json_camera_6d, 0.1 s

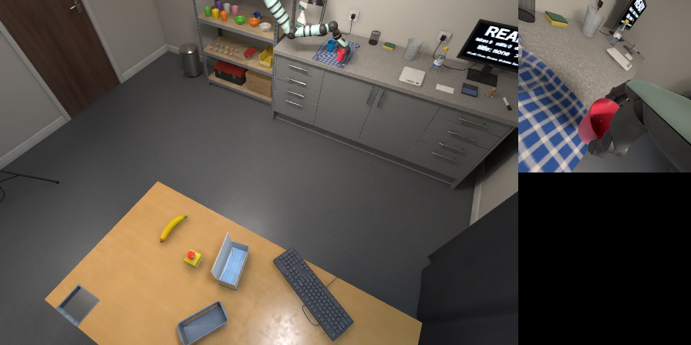R 680 -989 2300, 0 59 80, 96 22 -16, 66, tips 15 6 124, 24 87 125, 5 88 125, -14 82 122, -35 82 110. Base. Camera 1442, 0 -59 -80
{"arm": {"position": [0.680, -0.989, 2.300], "rotation": [0.275, -0.773, 0.572, 0.961, 0.222, -0.162], "gripper": 0.066, "thumb": [0.015, 0.006, 0.124], "index": [0.024, 0.087, 0.125], "middle": [0.005, 0.088, 0.125], "ring": [-0.014, 0.082, 0.122], "little": [-0.035, 0.082, 0.110]}, "base": [0.000, 0.000, 0.000]}

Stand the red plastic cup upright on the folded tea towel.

{"arm": {"position": [0.678, -0.995, 2.307], "rotation": [0.258, -0.777, 0.575, 0.966, 0.209, -0.152], "gripper": 0.051, "thumb": [0.016, 0.012, 0.124], "index": [0.024, 0.084, 0.125], "middle": [0.005, 0.084, 0.124], "ring": [-0.014, 0.082, 0.122], "little": [-0.035, 0.083, 0.110]}, "base": [0.000, 0.000, 0.000]}
